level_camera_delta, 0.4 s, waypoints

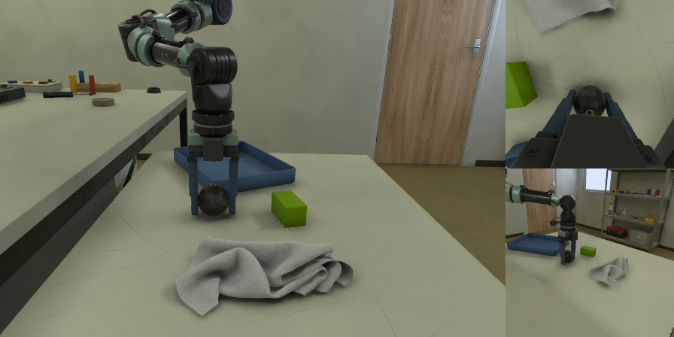R -63 282 622, 0 100 0, -100 0 -10, 54. Camera 1019, 1 32 95, 100 -2 0

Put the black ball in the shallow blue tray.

R502451510500490500490
